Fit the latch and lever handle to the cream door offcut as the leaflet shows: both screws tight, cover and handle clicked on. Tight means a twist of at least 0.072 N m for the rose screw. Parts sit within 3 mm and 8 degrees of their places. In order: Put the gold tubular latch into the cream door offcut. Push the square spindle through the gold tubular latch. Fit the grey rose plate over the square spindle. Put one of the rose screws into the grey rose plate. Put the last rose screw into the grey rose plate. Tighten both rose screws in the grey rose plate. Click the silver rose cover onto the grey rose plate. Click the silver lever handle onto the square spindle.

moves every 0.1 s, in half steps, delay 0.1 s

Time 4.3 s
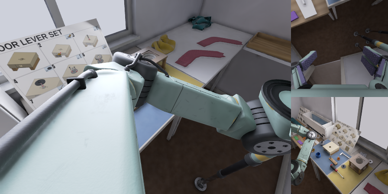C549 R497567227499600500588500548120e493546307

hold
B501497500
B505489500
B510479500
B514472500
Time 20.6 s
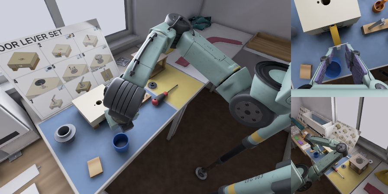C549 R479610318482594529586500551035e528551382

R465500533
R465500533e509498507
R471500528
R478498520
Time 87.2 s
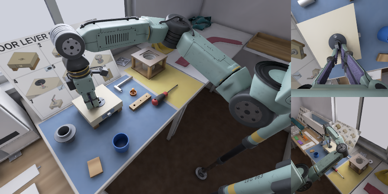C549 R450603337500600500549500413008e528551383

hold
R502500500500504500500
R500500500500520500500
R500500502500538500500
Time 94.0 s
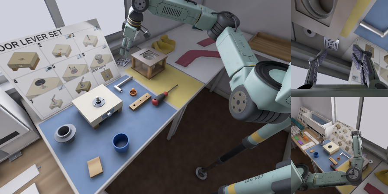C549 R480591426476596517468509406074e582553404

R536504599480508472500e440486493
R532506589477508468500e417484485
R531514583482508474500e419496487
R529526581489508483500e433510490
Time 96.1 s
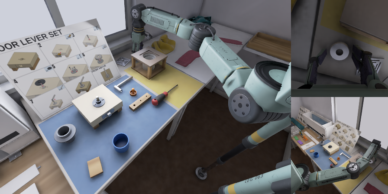C549 R491620458500600500461500408074e564565404

hold
R500500500500500500460
R500500500500500500460
R500500500500500500460
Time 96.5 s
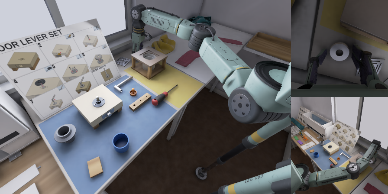C549 R491620458500600500461500408071e564565404

R500500500500500500460
R500500500500500500460
R500500500500500500490
R500500500500500500490
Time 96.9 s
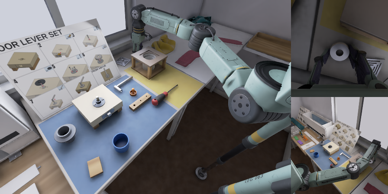C549 R491620458500600500461500408057e564565404

R500500500500500500490
hold
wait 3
R500476500e496480498
R500450498
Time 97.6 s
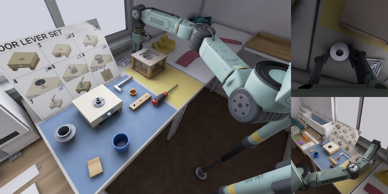C549 R491619458500600500461500408056e564564404

R497420492
R494406481500498500500
R489404465500496500500
R485414446500494500500e509454491
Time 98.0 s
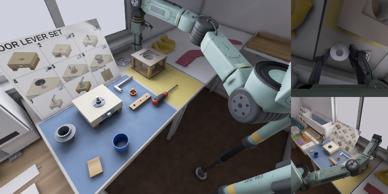C549 R491603455500600501462500408056e563558403

R479436436507492509500e538464501
R474458427513490517500e566474506
R471480415520488526500
R466492401523486530500
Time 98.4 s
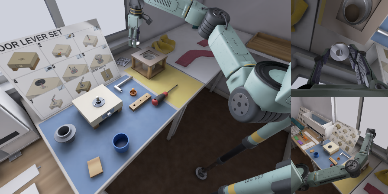C549 R485590439489599510468506405056e575549403

R465498393522486528500e568498504
R467498395516486521500
R465500393511486513500
R465502391507486507500e486490497
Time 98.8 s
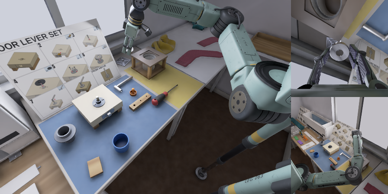C549 R479590419473594521475515404056e584549403

R465502393504486500500e470482493
R467500393504486498500
R465500391502486496500
R465500391502486496500e441482487
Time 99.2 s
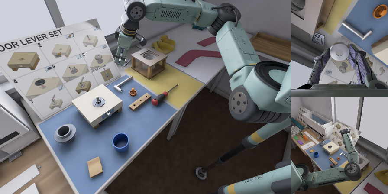C549 R471590393471593522486519403056e576545402

R469500393499488492500e433480482
R469500393495488488500e424482477
R469502395490486479500e412490472
R469502393484486473500e401496465
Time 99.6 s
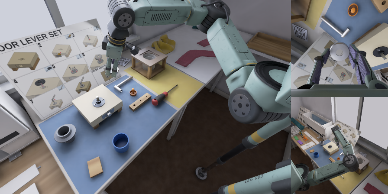C549 R465590374476595519494518402056e565542399

R471502397477488466500e395508461
R472502403475488464500e398512455
R474506409482488476500e417510459
R477508418493490489500e439506465
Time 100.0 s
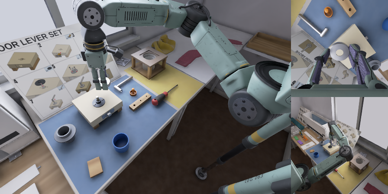C549 R458591350499600501508501400056e539543388

R483512438498492498500e462506477
R487516461
R492512479
R499504494
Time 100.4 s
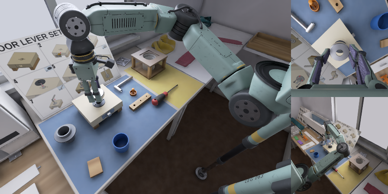C549 R455594341501600500511500401056e533544384

hold
R500500502500498500500
hold
R500500500
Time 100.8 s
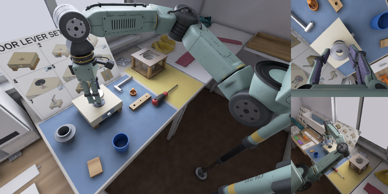C549 R455594341501600500512500401056e533545385

R502502500
R502516500
R500532502500502502500
R500540502
R500538502
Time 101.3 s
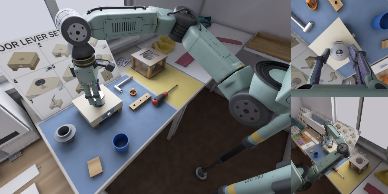C549 R455598341500600500511500401056e533547386

R500528500e502508504
R500518500
hold
R500502500
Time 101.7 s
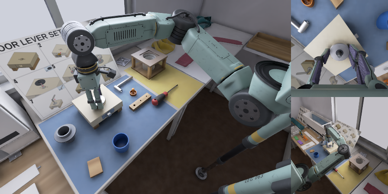C549 R456603341500600500511500401056e534549387

hold
hold
R500504500
R500508500
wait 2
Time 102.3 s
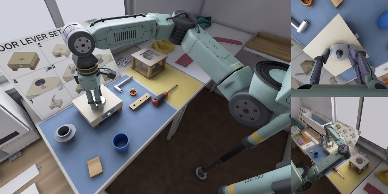C549 R455604341500600500511500401056e533549387

R500502500
R500498500
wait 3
R500498500500500500515
R500500500500500500514
hold
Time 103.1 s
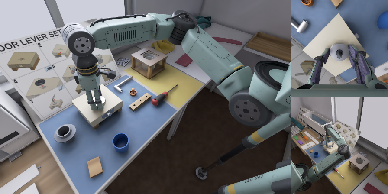C549 R455604341499600500511500401061e533549387

R500498500
R502480500
R502460500
R500452500
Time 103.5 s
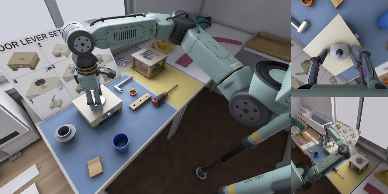C549 R456601341499600500511500401070e534548386

R500458502500496500500e503476492
R506470519502490498500
R513482537504484498500
R514492541505480508500
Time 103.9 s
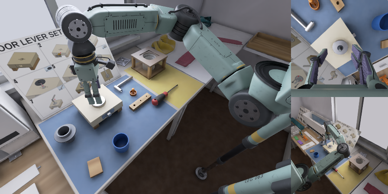C549 R456593344500600501516501401070e536544386

R512498541508480521460
R512498543513480537460
R512500545516478546460e596504549
R519500558519472534461e593506542
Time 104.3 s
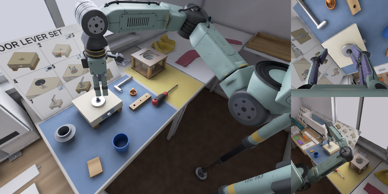C549 R459592352485599506528510405067e546545393

R524500572521466514500e576508531
R527504581517464493500e551506518
R529508577512466475500
R525510562506474456500
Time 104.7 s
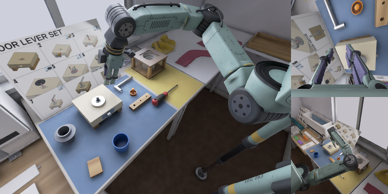C549 R464593368471595513550527418029e562546400

R520512546499480444500
R517512536496484449500
R517518534497484462500
R517536540500482476500
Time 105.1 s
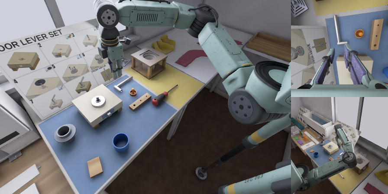C549 R469595378503599510568506427028e552547396

R515554539503480488500e503522508
R510556529503486494500e509518509
R505540512
R502522502
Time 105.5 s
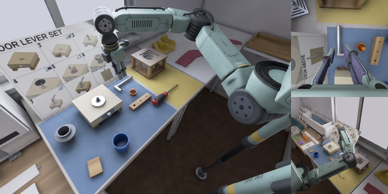C549 R471605384510599512576500435028e553551398

R500508500
hold
hold
hold
R502516504
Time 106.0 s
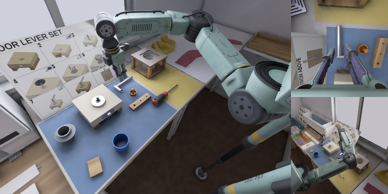C549 R471607385510599512576500435028e553551398

R505532506
R505544506
R503542506
R502538504
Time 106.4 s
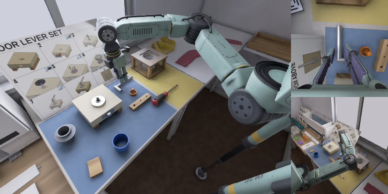C549 R472614386510599512576500435028e554556399

R500530500
R500516500
R500506500
hold
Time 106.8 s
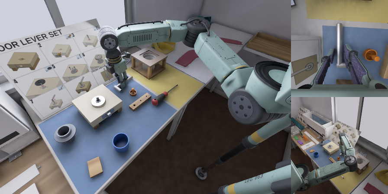C549 R472619386510599512576500435028e554558400

R500500500500498500472
Re504492500
hold
hold
hold
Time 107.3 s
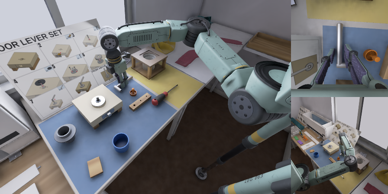C549 R472619386510599512576500435027e554558400

hold
hold
hold
hold
